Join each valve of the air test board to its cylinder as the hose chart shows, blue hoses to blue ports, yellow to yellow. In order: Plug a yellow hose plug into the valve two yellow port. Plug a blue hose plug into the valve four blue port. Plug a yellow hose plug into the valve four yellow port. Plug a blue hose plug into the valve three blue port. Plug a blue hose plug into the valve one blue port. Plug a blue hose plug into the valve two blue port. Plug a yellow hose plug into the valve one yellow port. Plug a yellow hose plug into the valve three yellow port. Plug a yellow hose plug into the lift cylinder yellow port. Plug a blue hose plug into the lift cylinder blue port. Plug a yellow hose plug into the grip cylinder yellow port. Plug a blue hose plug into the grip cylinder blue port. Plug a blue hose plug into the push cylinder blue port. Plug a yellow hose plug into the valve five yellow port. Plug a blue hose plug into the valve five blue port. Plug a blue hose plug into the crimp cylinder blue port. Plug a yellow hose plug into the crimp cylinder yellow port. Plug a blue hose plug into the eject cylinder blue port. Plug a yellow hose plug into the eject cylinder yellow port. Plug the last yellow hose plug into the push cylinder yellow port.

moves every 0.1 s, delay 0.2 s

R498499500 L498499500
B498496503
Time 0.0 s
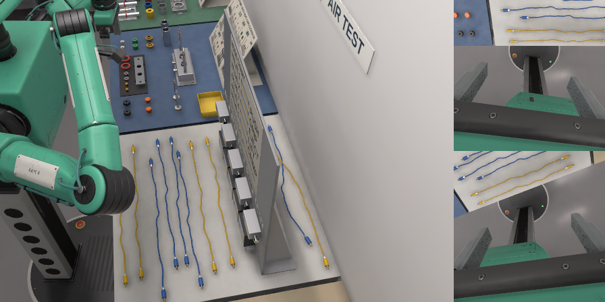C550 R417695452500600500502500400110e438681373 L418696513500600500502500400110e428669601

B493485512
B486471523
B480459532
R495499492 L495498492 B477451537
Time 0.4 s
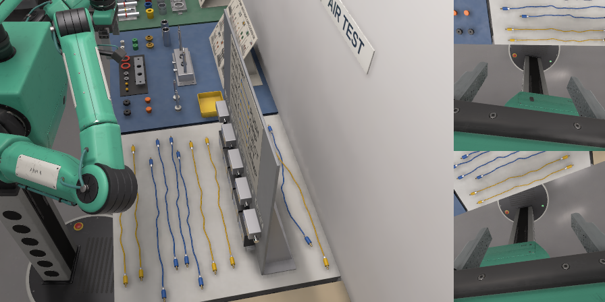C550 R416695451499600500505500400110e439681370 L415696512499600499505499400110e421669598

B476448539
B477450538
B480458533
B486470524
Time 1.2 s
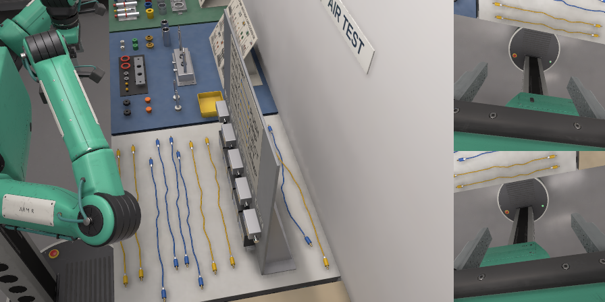C550 R408695431500600500520500402110e444681358 L397696491500600500520500402110e391670580

hold
hold
hold
hold
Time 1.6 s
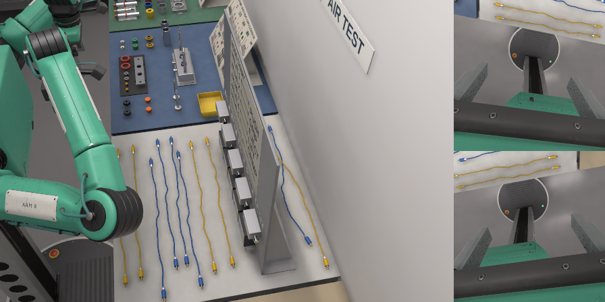C550 R408695432500600500520500402110e444681358 L397696492500600500520500402110e391669580

hold
hold
hold
R503505498500501499500e496500491
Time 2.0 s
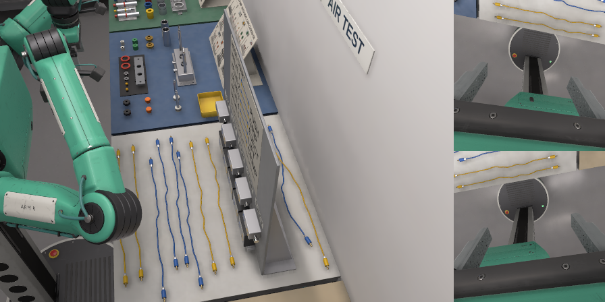C550 R408695432500600500520500402110e444681358 L397696492500600500520500402110e391669580

R509512495499503499500e492498481
R516521494499505498500e489497475
R522526494499507497500e486495473
R525533493498509496500e483493471
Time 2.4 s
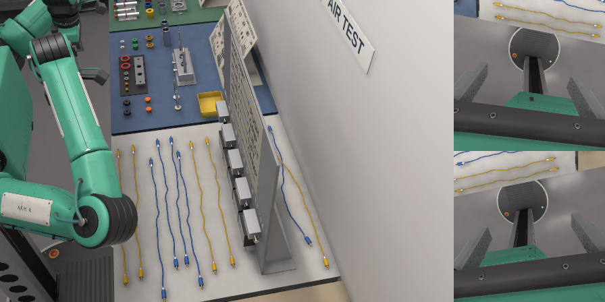C550 R412700431501600499516499401110e441680352 L397696492500600500520500402110e391669580

R527536491497511496500e481490473
R528536490497513495500e486494479
R529534490497514494500
R530534490497515494500
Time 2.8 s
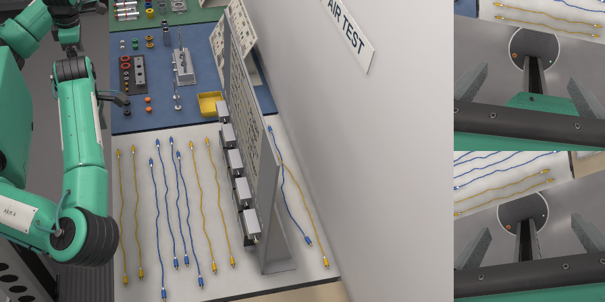C550 R424714428506600494501494400110e435677341 L397696492500600500520500402110e391669580

R530535491496515494500e502515496
R530536491496516493500
R529535491496517493500
R527534492496517493500
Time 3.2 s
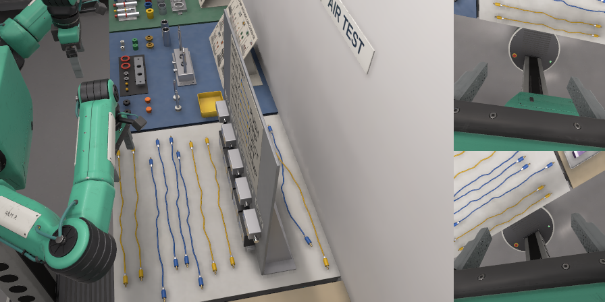C550 R437729424512598487479490403110e435683339 L397696492500600500520500402110e391669580

R526533494496516493500
R526535494496517493500
R526535494496517493500
R525533493496517493500e508512510
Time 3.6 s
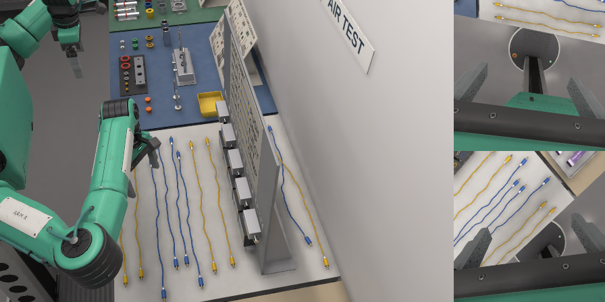C550 R448744421517596478455488412110e438689340 L397696492500600500520500402110e391669580

R525532493496516493488
R524532493496516494500
R525535493496517494480
R525535493496517493500
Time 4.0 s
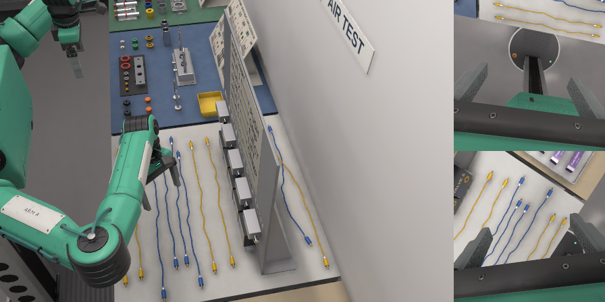C550 R459758418519593468434488426098e441695344 L397696492500600500520500402110e391669580

R524536493496516493489
R524537493496516493500
R525537492496516493489
R523538492496515494500
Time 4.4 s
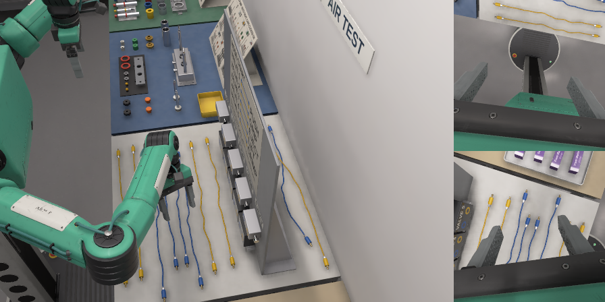C550 R470774415518589458417490445076e444703349 L397696492500600500520500402110e391669580

R522539492496514494488
R521541493497513494500
R520541494497512495489
R517542494497511496500
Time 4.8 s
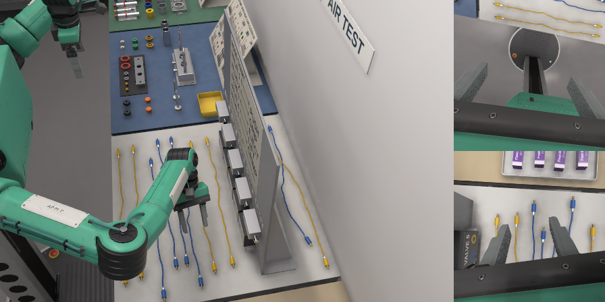C550 R480791412515585449407495464053e446712356 L397696492500600500520500402110e391669580

R515543495498510496500
R512542497499508496500
R509539499499505497500
R506534500
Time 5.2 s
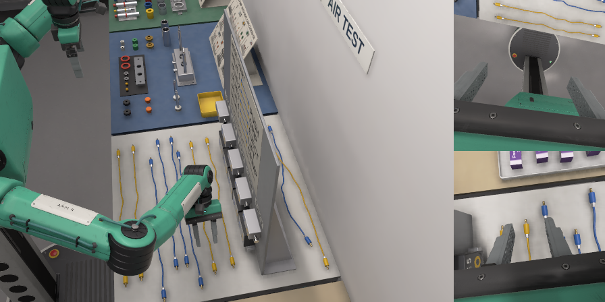C550 R487809410512582444402499478042e447723363 L397696492500600500520500402110e391669580

R503529501500500499503
R502521500
R501515501501500500495
R499507500
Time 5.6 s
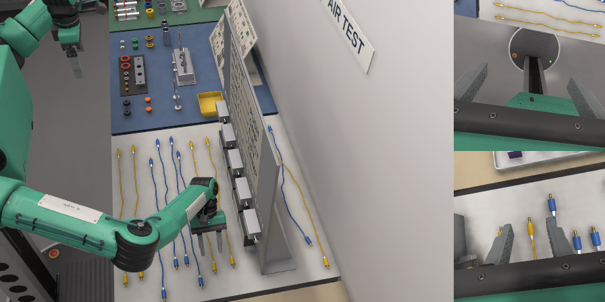C550 R490822410512581443402500480045e447730368 L397696492500600500520500402110e391669580

R499502500
hold
hold
hold
hold
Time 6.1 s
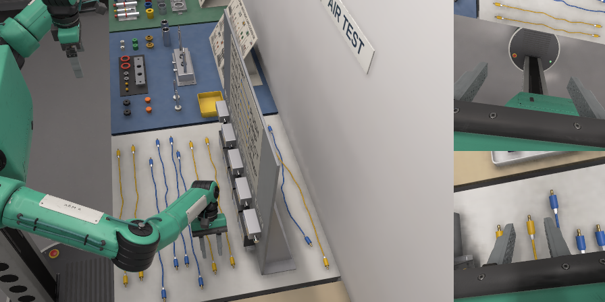C550 R490824410511582444402500480040e447731369 L397696492500600500520500402110e391669580

hold
hold
R498498499
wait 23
R500502499
R501506499500500500503
R501511498
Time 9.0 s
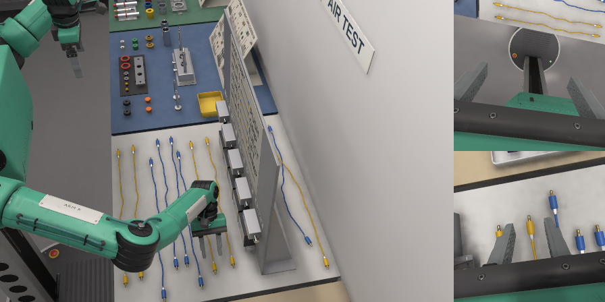C550 R490824410511582444402500480040e447731369 L397696492500600500520500402110e391669580

R501515497500500500495
R501518496
R500520497500499499492
R500520498
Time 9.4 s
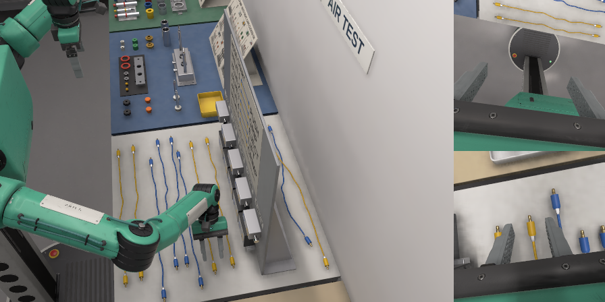C550 R491829409511582444402500481036e446735370 L397696492500600500520500402110e391669580

R499519499500500500500
R499515499
R499511499
R499508499
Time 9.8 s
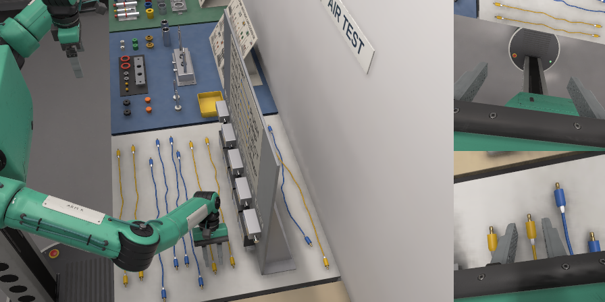C550 R491837408511582444402500480034e445740373 L397696492500600500520500402110e391669580

R499505499500500499503
R499503500
R499500500500500500495
hold
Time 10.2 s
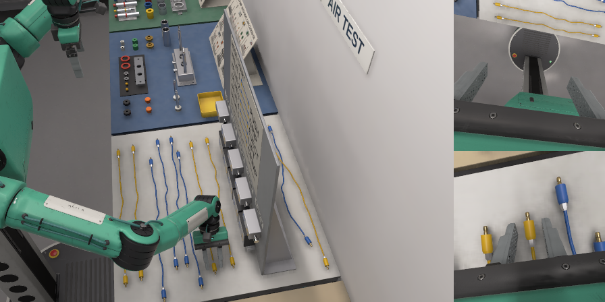C550 R491841408512582444402501480037e444741374 L397696492500600500520500402110e391669580

R499499500
hold
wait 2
R499500501500500500503
R499501502500500500494
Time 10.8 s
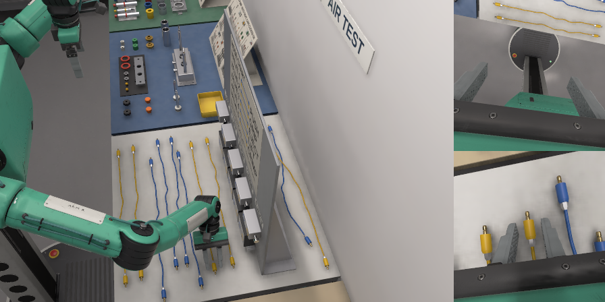C550 R491841408511582444402500480032e444741374 L397696492500600500520500402110e391669580

R499501502
R499501502
hold
hold
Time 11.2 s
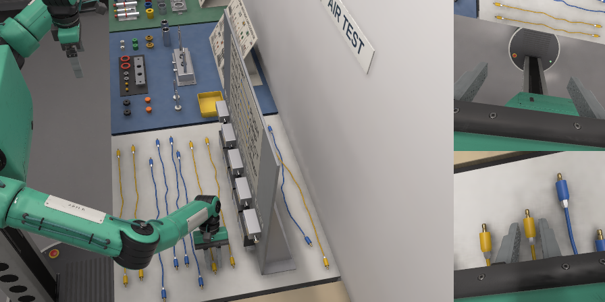C550 R491842409511582443402500480026e444742376 L397696492500600500520500402110e391669580

hold
R499499500500500500492
hold
hold
hold
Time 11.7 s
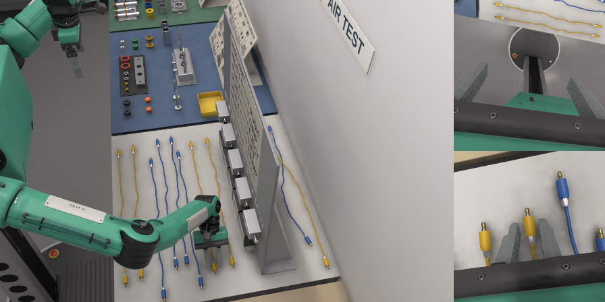C550 R491842409511582443402500480018e444742376 L397696492500600500520500402110e391669580

hold
hold
R499499499500500500482
hold
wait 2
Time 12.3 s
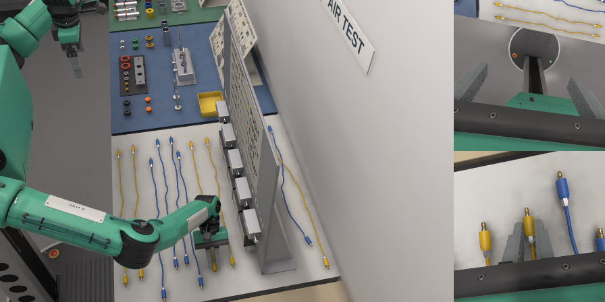C550 R491842409511582443402500480014e444742376 L397696492500600500520500402110e391669580

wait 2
R498492500
R498484501
R496475504500499499500
R493471508500497500500
R490468514500493500500e507479496
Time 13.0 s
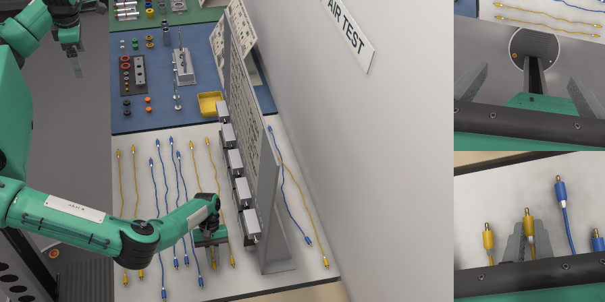C550 R490837409512582444402500480014e445739374 L397696492500600500520500402110e391669580

R488468520500488500500
R487472524500484500500
R488477526499483500500
R489483528499482500500
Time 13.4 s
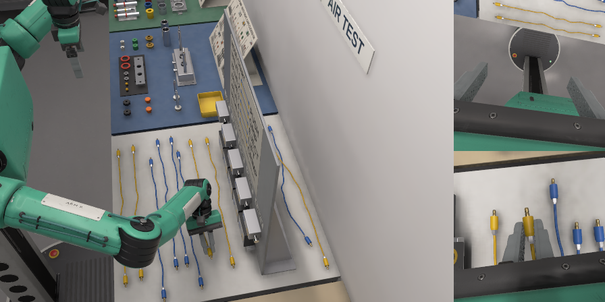C550 R486824417521582447407501464014e448730372 L397696492500600500520500402110e391669580

R491486529500482500500
R492490528500482500500
R492492528500482500500
R492494527500482500500
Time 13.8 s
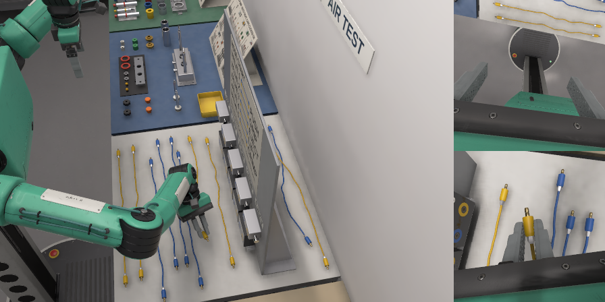C550 R482818429534581453419501441013e449726376 L397696492500600500520500402110e391669580

R493494528500481500500
R493495526500482500500
R493496525500482500500
R494497526501482500500
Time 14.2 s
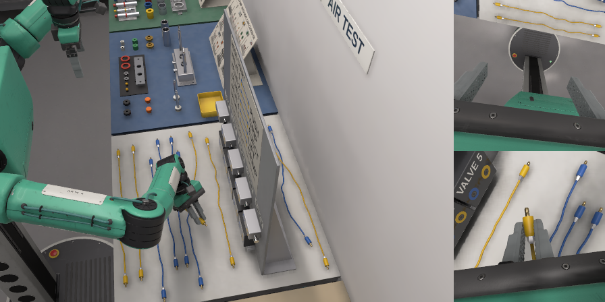C550 R479816440545581464437500422013e450724380 L397696492500600500520500402110e391669580

R495497527500482500500
R495497529500482500500
R494498529500482500500
R494500530500482500500
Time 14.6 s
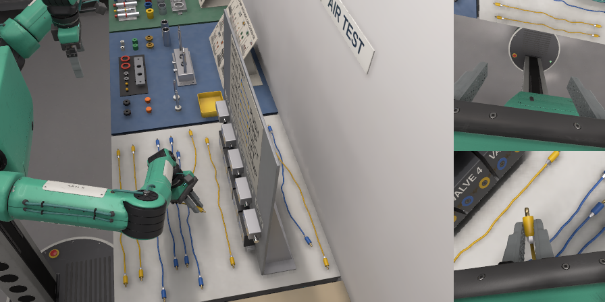C550 R477816452553581477460500409013e451722386 L397696492500600500520500402110e391669580

R494502530500482500500
R495502530501482500500
R497502532501481500500
R498502535500482500500
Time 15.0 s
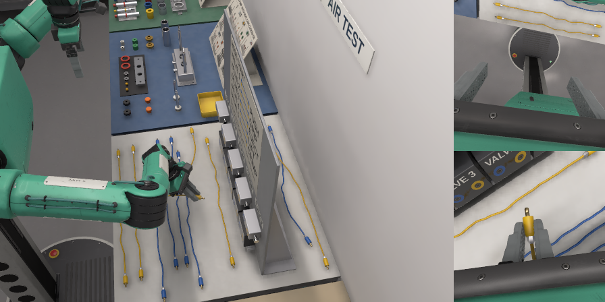C550 R475816465557581491485500401014e451721391 L397696492500600500520500402110e391669580

R498504539500482500500
R499507540500483500500
R501510540501485500500
R507513538501490500500
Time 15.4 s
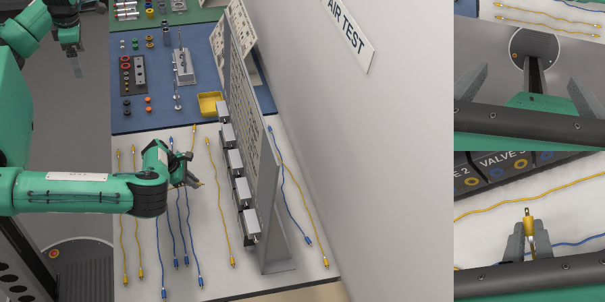C550 R474819480558582506510500401014e451722400 L397696492500600500520500402110e391669580

R513515535
R519515528
R523513520
R523510512
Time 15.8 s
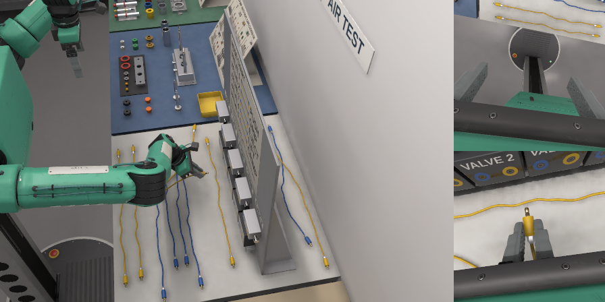C550 R479825495557582511519500402014e447728412 L397696492500600500520500402110e391669580

R520507507
R516505503
R511503502
R506501501
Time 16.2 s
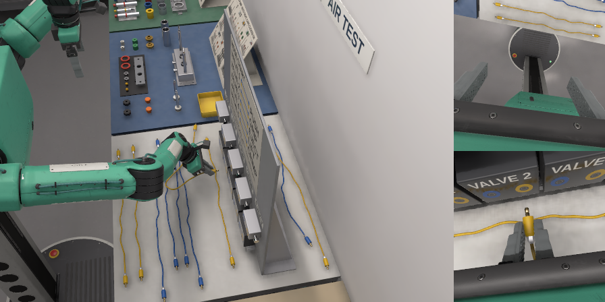C550 R488829500557582511519500402014e445732417 L397696492500600500520500402110e391669580

hold
hold
hold
hold
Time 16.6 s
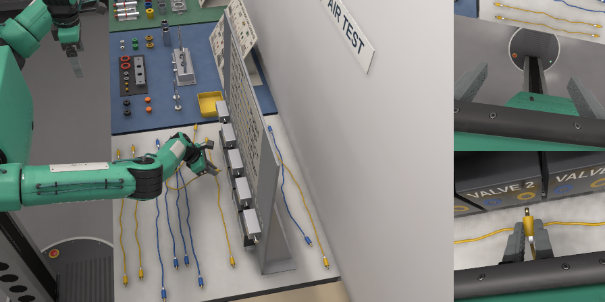C550 R490830500557581511519500402014e445733418 L397696492500600500520500402110e391669580

hold
R500499497
hold
hold
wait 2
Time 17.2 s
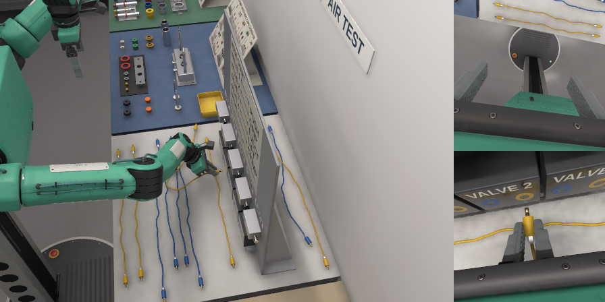C550 R490830500557581511519500402014e445733417 L397696492500600500520500402110e391669580

R501498499
R503497500
R504497500
R504498499
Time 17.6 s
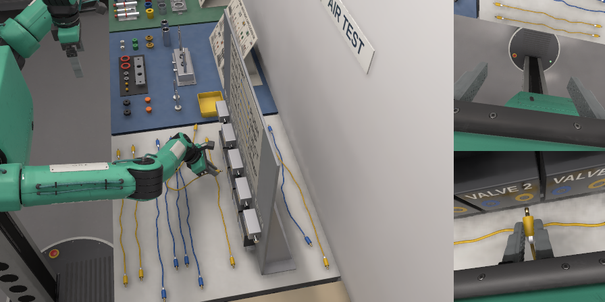C550 R491829500557581511519500402014e445732418 L397696492500600500520500402110e391669580

R504498499
R504499499
R503499500
R502498499
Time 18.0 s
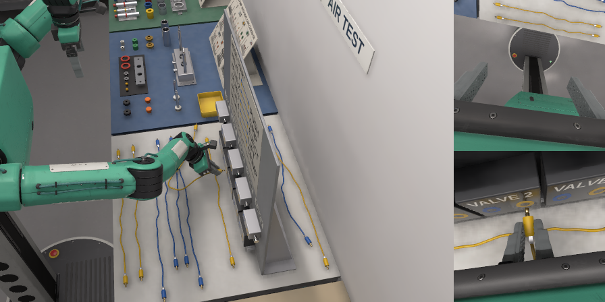C550 R493829500557581511519500402014e445732418 L397696492500600500520500402110e391669580

R501498499
hold
R499499499
hold
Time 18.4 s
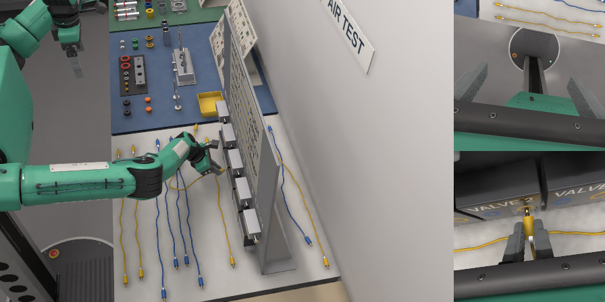C550 R494829501557581511519500402014e445733418 L397696492500600500520500402110e391669580

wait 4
R500500499
R501500499
R502499499
R503498499
R503498498
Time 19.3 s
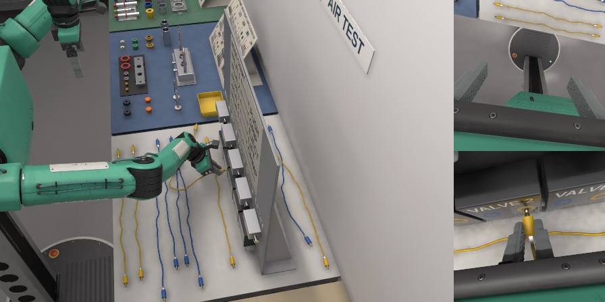C550 R494829501557582512519501402014e444733419 L397696492500600500520500402110e391669580

R502498498
hold
R502498498500500499500
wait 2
R502498499
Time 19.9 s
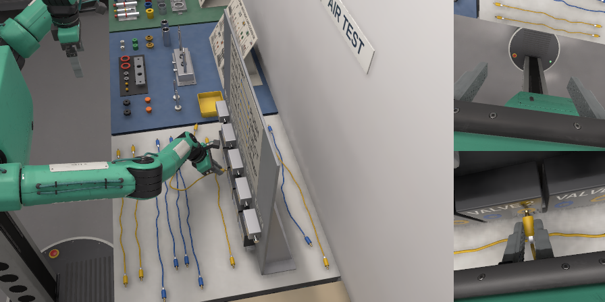C550 R495829501556582512520500402014e444733419 L397696492500600500520500402110e391669580

R503499499
R503498499
R503498499
R504498499
R504498499
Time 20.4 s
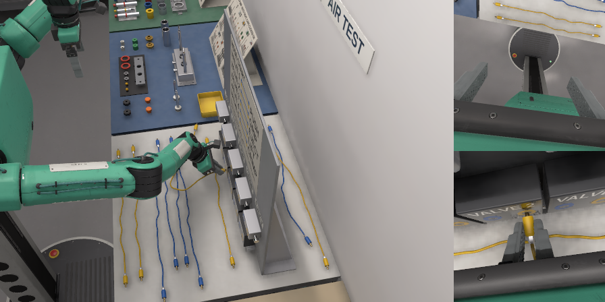C550 R495829501556582512520500402014e444733419 L397696492500600500520500402110e391669580

R504498499500500499500
hold
hold
R505498499
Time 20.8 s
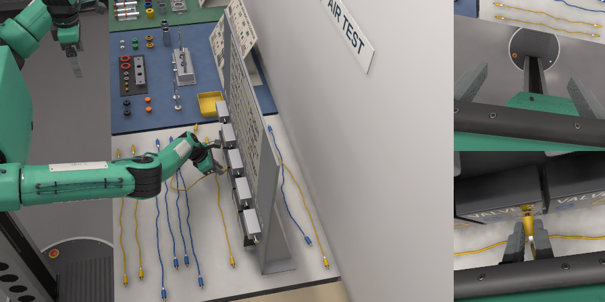C550 R496829501556582511520500402014e444733419 L397696492500600500520500402110e391669580

R506498500
R507498500
R507498500
R507498500
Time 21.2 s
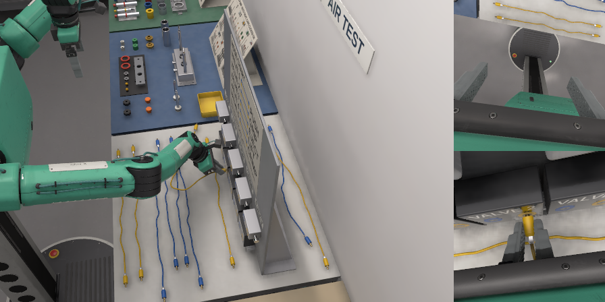C550 R497829501556582511520500402013e444733420 L397696492500600500520500402110e391669580

R507498500
hold
R508498500
hold
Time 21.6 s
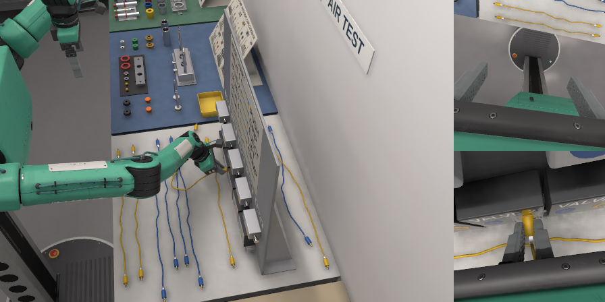C550 R497829501555583511519500402013e444734420 L397696492500600500520500402110e391669580

hold
R509498500
R510498500
R511498500
R512498500
